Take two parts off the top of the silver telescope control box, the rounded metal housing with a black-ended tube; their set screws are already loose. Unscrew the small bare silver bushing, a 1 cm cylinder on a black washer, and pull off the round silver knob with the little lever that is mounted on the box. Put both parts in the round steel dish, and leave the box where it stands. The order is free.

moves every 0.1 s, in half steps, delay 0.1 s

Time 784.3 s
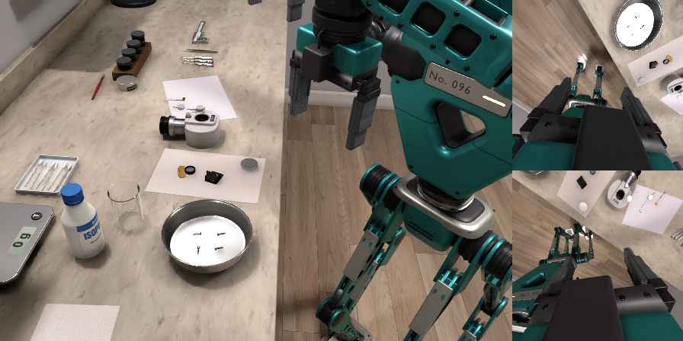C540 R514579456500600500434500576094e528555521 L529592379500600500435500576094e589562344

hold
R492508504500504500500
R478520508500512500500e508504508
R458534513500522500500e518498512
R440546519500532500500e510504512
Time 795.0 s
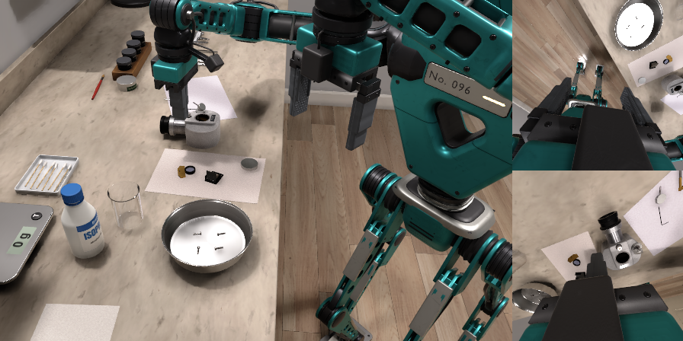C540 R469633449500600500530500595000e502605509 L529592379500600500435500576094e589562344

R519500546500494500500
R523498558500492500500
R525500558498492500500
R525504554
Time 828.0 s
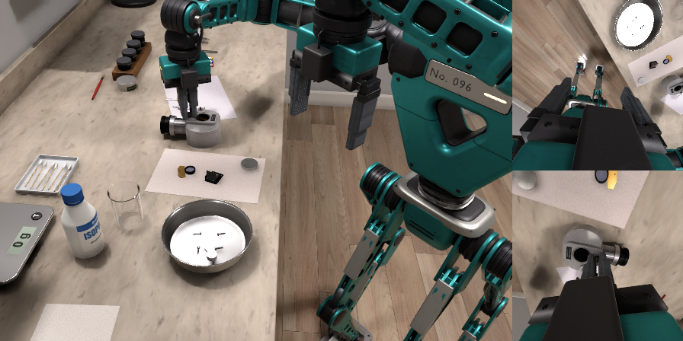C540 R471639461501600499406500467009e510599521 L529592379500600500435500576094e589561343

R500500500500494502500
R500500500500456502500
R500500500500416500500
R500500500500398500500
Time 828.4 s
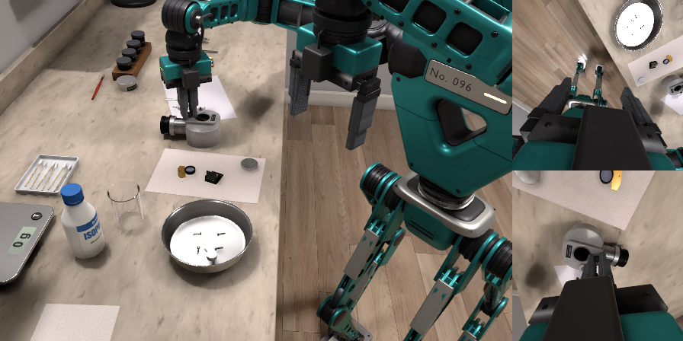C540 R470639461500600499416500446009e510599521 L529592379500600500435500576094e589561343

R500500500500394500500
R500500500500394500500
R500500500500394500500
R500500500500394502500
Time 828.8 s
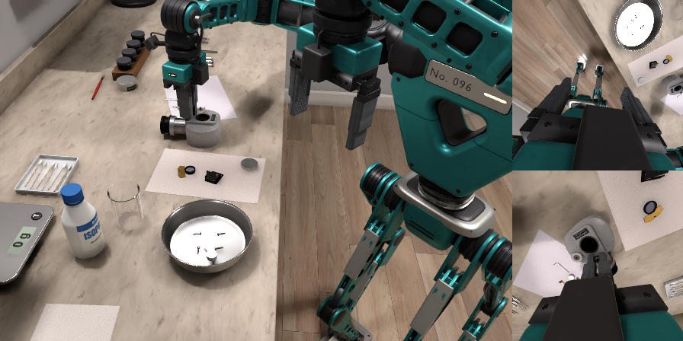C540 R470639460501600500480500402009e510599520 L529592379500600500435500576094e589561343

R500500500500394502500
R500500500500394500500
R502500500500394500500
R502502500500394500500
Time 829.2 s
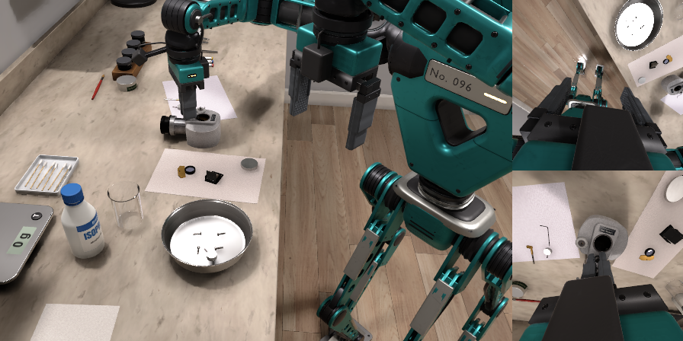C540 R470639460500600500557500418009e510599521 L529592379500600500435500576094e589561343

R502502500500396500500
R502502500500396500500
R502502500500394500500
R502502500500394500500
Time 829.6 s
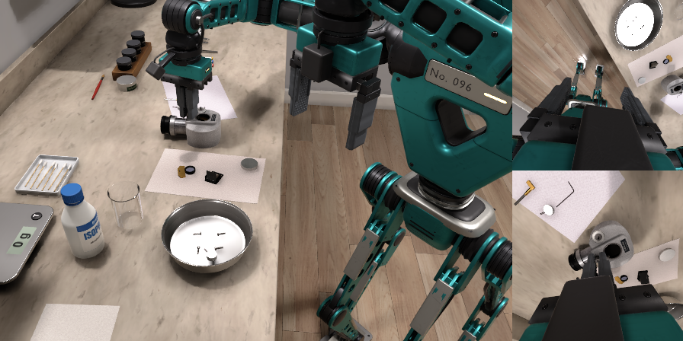C540 R471639459499600500598501483009e510599521 L529592379500600500435500576094e589561343

R500502500500394500500
R500502500500394500500
R500502502500394500500
R500500502500394500500
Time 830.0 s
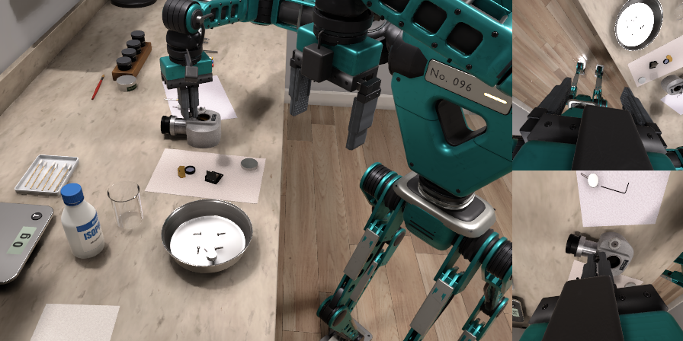C540 R471639459499600499581501559009e510599521 L529592379500600500435500576094e589561343

R500500502502394500500
R500500500502394500500
R498500500500394500500
R498500498500394500500
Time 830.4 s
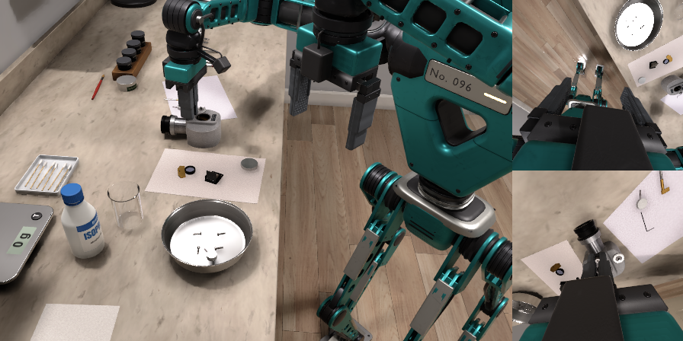C540 R472639460500600500514500599009e510599521 L529592379500600500435500576094e589561343

R498500500500394500500
R500500500500394500500
R500500500500402500500
R500500500500438500500
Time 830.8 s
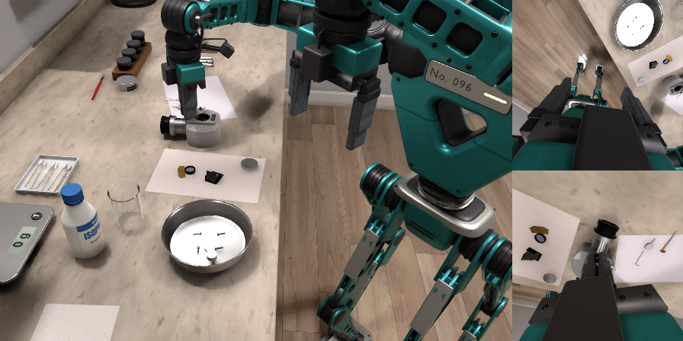C540 R471639460500600499446501584009e510600521 L529592379500600500435500576094e589561343

R500500500500478500500
hold
hold
R500500500500500500514
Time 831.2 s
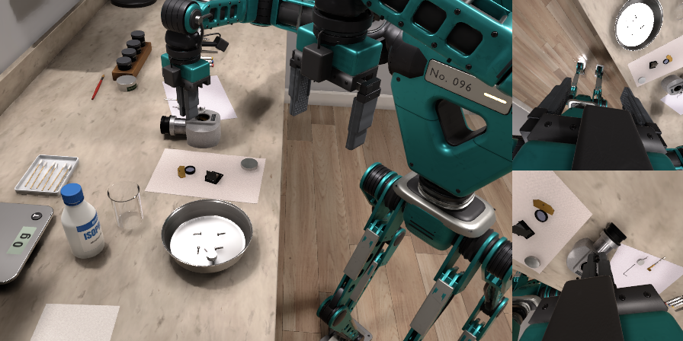C540 R471639460500600499425501566009e510600520 L529592379500600500435500576094e589561343

R500500500500500500509
hold
hold
hold
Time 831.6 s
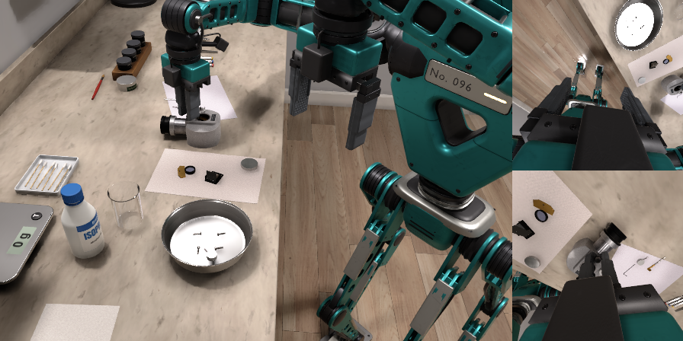C540 R471639460500600499425501566018e510600520 L529592379500600500435500576094e589561343

hold
R500500500500524500500
R500500500500566500500e500492502
R500500500500596500500
R500500500500604500500
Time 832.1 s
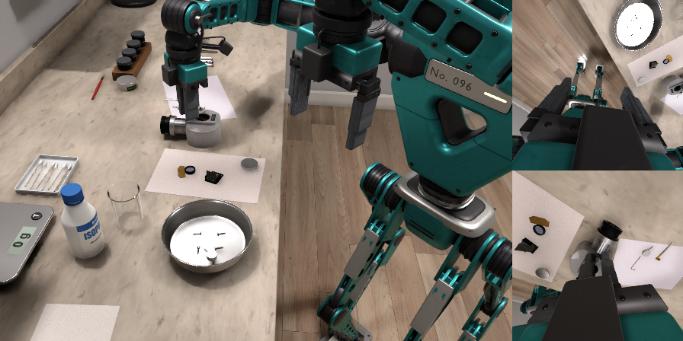C540 R471639460500600499460500592018e510599521 L529592379500600500435500576094e589561343

R500500500500606500500
R500500498500606500500
R502500498500606500500
R502500500500606500500
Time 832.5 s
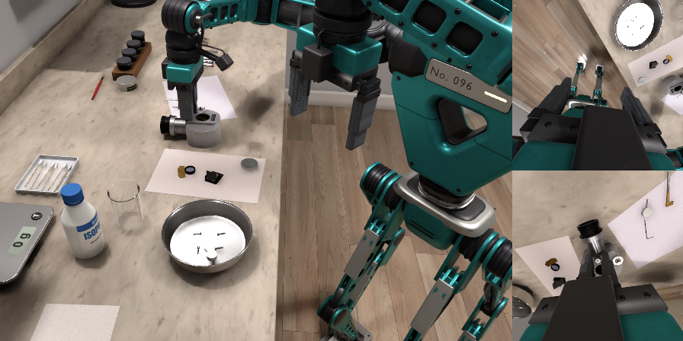C540 R471639459500600500538500593018e510599521 L529592379500600500435500576094e589561343

R500500502500606500500
R500500500500606500500
R498500500500606500500
R498500500500606500500
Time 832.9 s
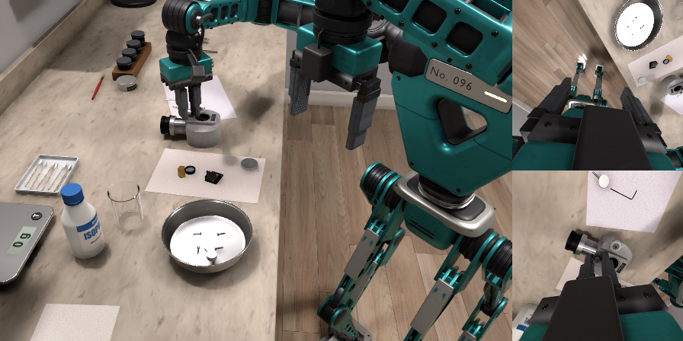C540 R471639459500600500593500537018e510599521 L529592379500600500435500576094e589561343

R500500500498606500500
R500500500500604500500
R500500502500606500500
R500500500500606500500
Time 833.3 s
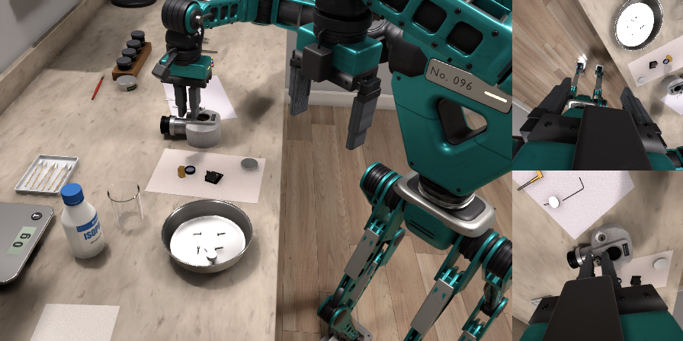C540 R470639460500600500591500459018e510599521 L529592379500600500435500576094e589561343

R500500500500606500500
R500500498500606500500
R500498500500606500500
R500498500500606500500
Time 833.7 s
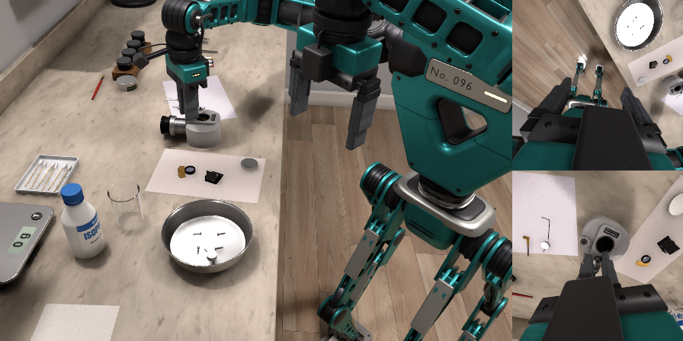C540 R470639460500600500534500406018e510599521 L529592379500600500435500576094e589561343

R500500500500606500500
R500502500500606500500
R500502500500606500500
R500500500500604500500
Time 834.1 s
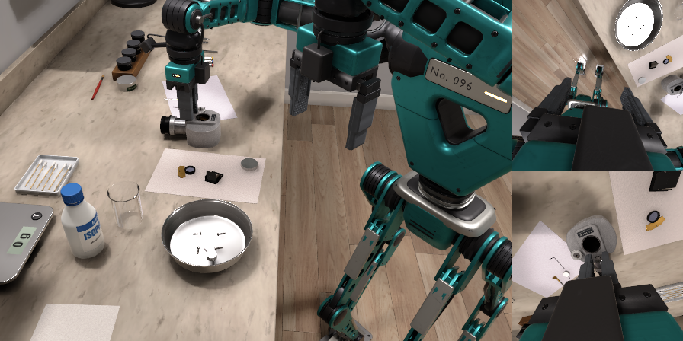C540 R470639460500600500465500406018e510599521 L529592379500600500435500576094e589561343

R500500500500604500500
R500500500500606498500
R500500500500582498500
R500500500500540500500
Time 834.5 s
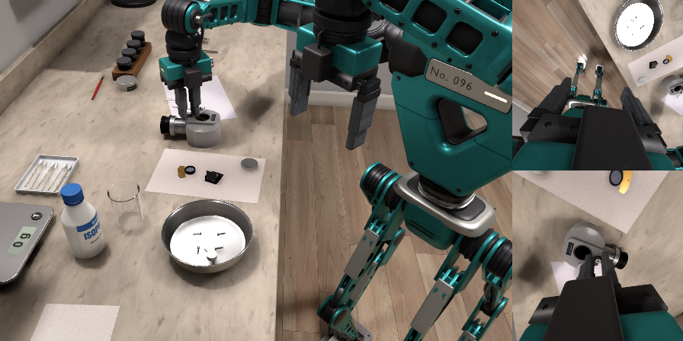C540 R471639460501600500407500462018e510600520 L529592379500600500435500576094e589561343

hold
hold
R500500500500500500482
R498500502
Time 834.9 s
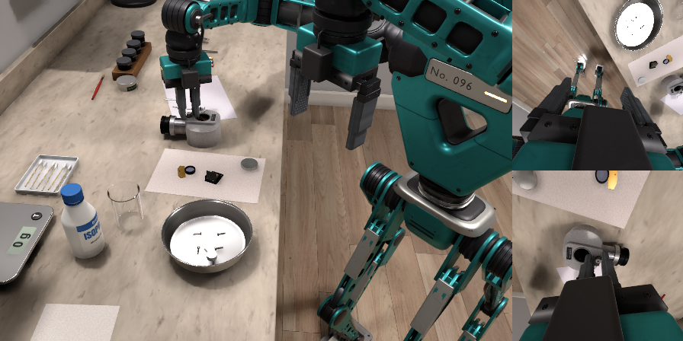C540 R471639460500600500406500467018e510600521 L529592379500600500435500576094e589561343

hold
R500502502500492500500
R500502500500454500500
R500502500500416500500
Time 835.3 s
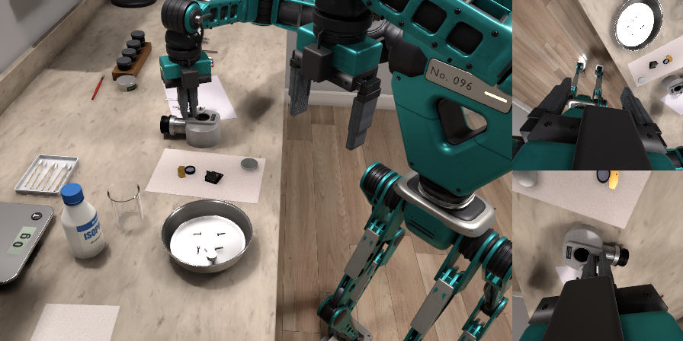C540 R470639461500600499408500460009e510600521 L529592379500600500435500576094e589561343

R500502500500398500500
R500502500500394500500
R500502500500394500500
R500502500500394500500
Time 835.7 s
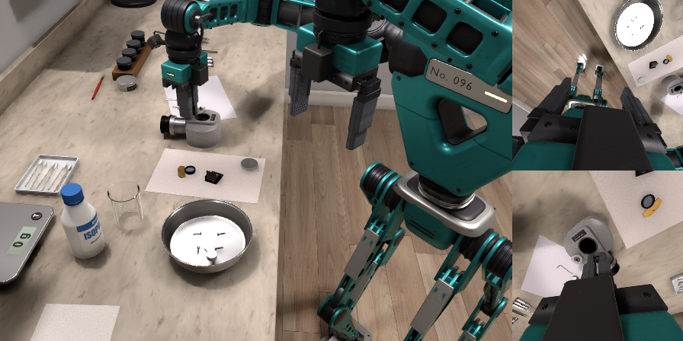C540 R470639460501600500470500404009e510600521 L529592379500600500435500576094e589561343

R500500500500394500500
R500500500500394500500
R500500500500394500500
R500502500498394500500
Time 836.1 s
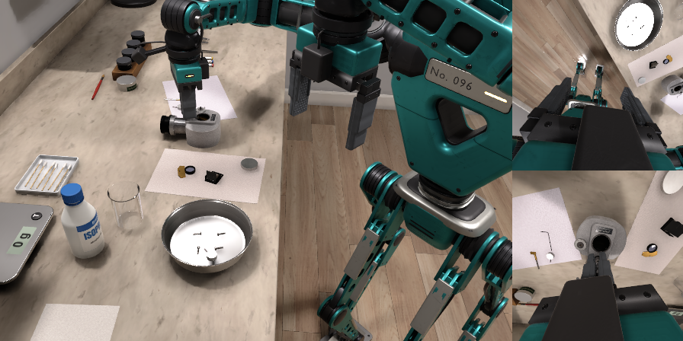C540 R470639460500600500539500408009e510600520 L529592379500600500435500576094e589561343

R500500500498396500500
R500500500500394500500
R500500500500394500500
R500500500500394500500
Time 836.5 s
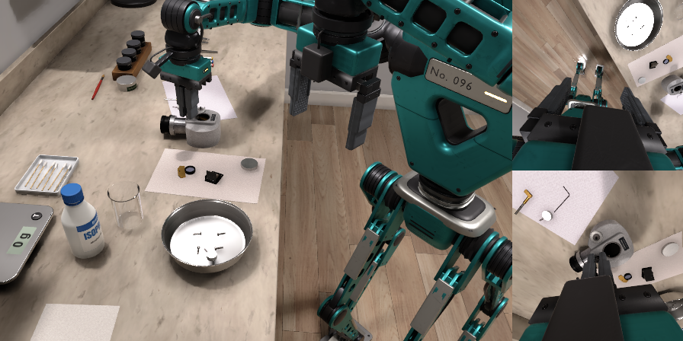C540 R470639460500600500596500474009e510600520 L529592379500600500435500576094e589561343

R500500500500394500500
R500500500500394500500
R500500500498396500500
R500500500498396500500
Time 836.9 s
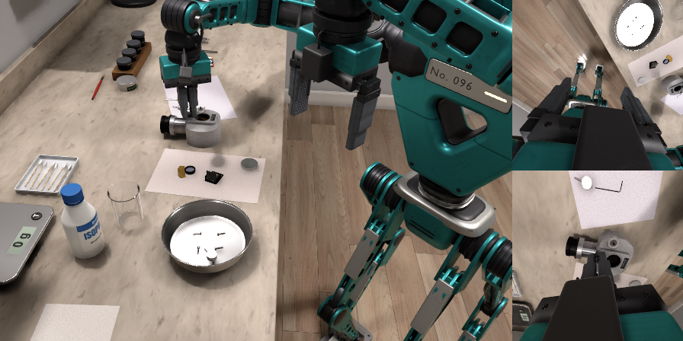C540 R471639460500600500586500551009e510600521 L529592379500600500435500576094e589561343

R500500500500394500500
R500500500500394500500
R500500500500394500500
R500500500500394502500
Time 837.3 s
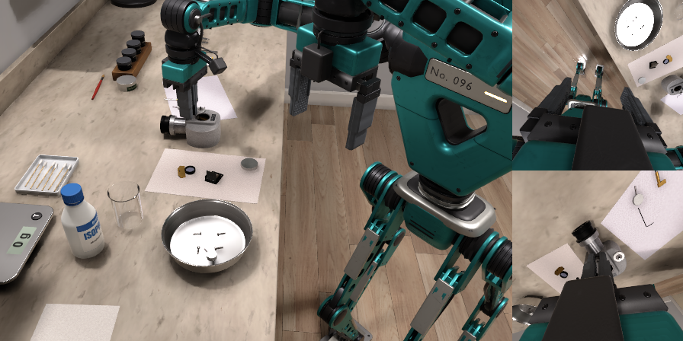C540 R471639460500600499533501594009e510600521 L529592379500600500435500576094e589561343

R500502500500394502500
R500502500500394500500
R500502500500394500500
R500500500500402500500
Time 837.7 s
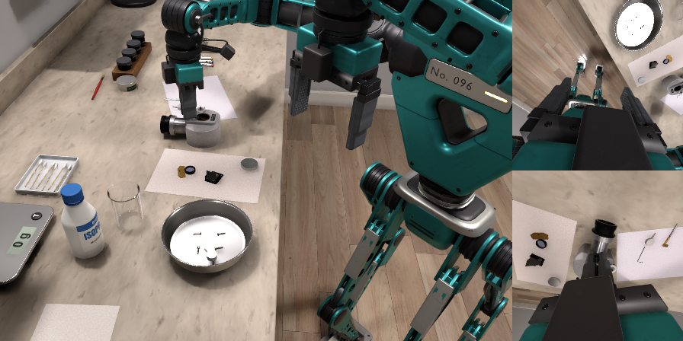C540 R471639460500600499455501589009e510600521 L529592379500600500435500576094e589561343

R500498498500438500500
R500494498
R500490500
R500488500500500500500
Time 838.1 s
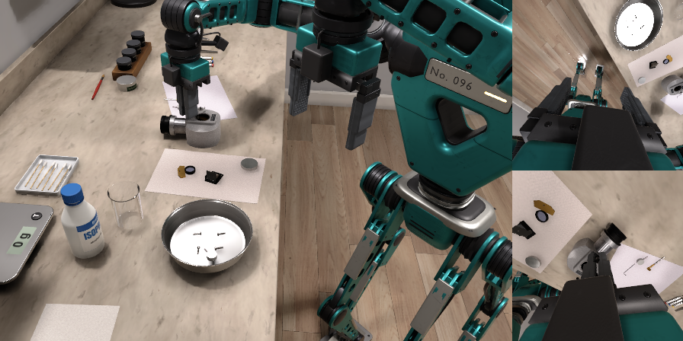C540 R471638460500600499426501567009e510600520 L529592379500600500435500576094e589561343

hold
hold
R500500500
hold
R500496496e494520492 Le500508506
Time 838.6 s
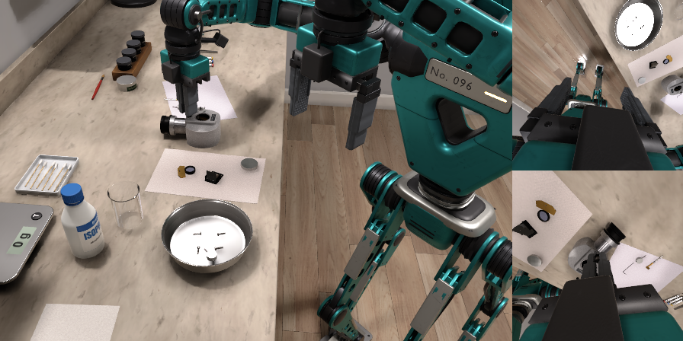C540 R471637460500600499426501567009e510600520 L529592379500600500435500576094e589561343

R498484484
R496472466
R501468436500496500500e459518439
R511476410502492500500e455508425
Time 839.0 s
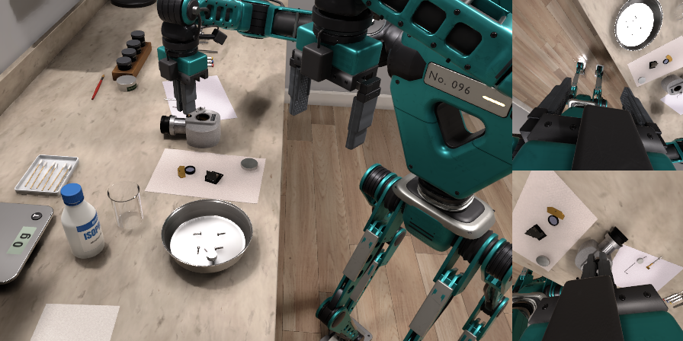C540 R471632452501600499425501566009e504606511 L529592379500600500435500576094e589562344

R517488398502488502500e459498423
R521500394500486500500e465488424
R525506394498486500500e469482424
R527504394498488500500e475474428
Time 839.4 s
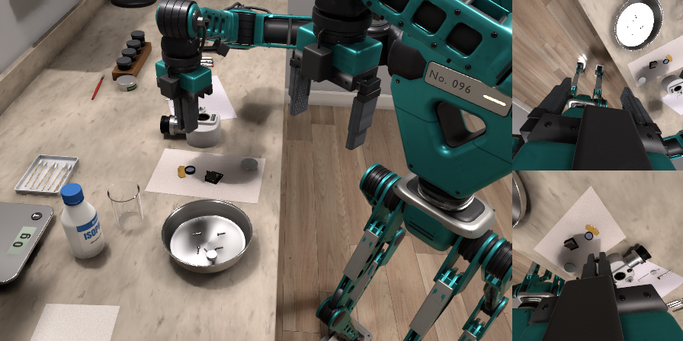C540 R475631432500600500419500559009e497605498 L529592379500600500435500576094e589561344

R529500396500488500500e479466424
R529498396500486500500e483460420
R527502394498486500500e489458418 Le502500500
R525508394498488500500e497466414
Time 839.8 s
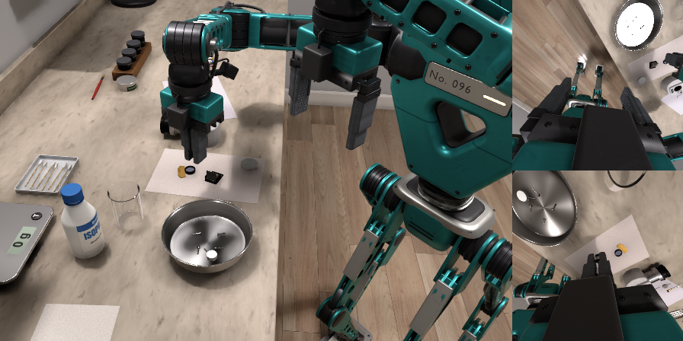C540 R481631406500600500413500550009e492596476 L529592379500600500435500576094e589561344

R525516408498488502500 Le500502500
R523524426498490502500e503504436
R515528446498492500500
R508530464
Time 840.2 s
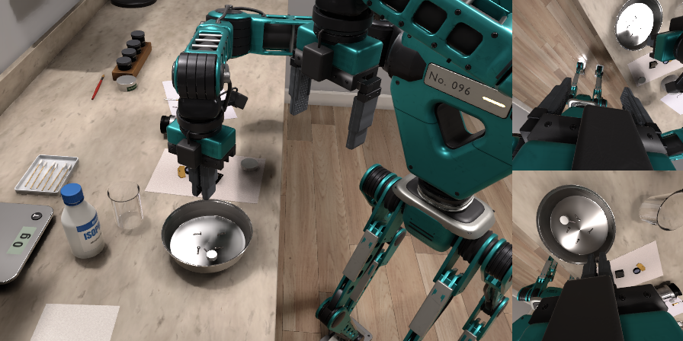C540 R486636389500600500410500543009e492595461 L529592379500600500435500576094e589562344

R502516482500498500500
hold
hold
hold
R502516502500506498500
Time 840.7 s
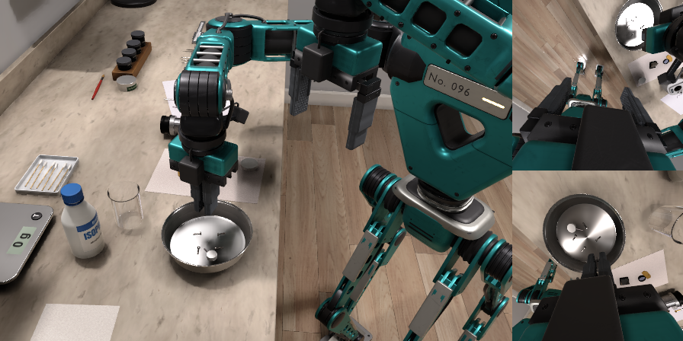C540 R486638387500600500409500542009e493596459 L529592379500600500435500576094e589562344

R504532502498510498500
R504540500
R502540498500502500500
R502532498
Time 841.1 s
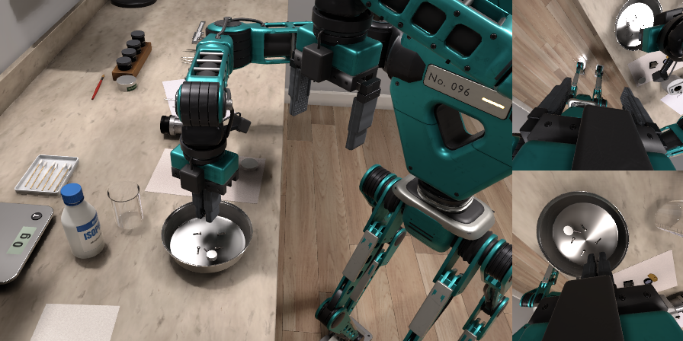C540 R487645387500600499411501546009e492600460 L529592379500600500435500576094e589562344

R502522500
R500510500
hold
hold
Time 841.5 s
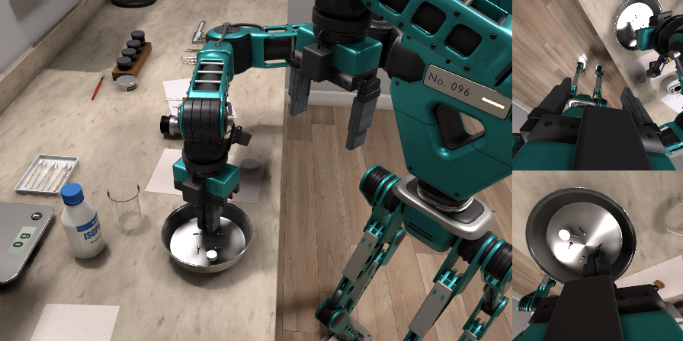C540 R487649387500600499411501546009e492601460 L529592379500600500435500576094e589562344

hold
R500500500500500500515
R500500500500500500506
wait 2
R500490500
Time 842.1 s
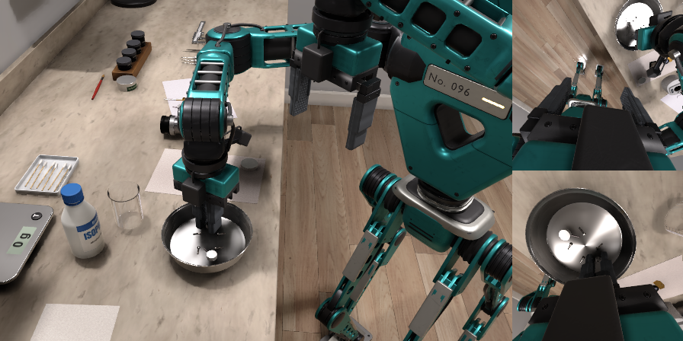C540 R487649387500600499411501547015e492601460 L529592379500600500435500576094e589562344

R498474502
R500452502
R502434504
R510424512
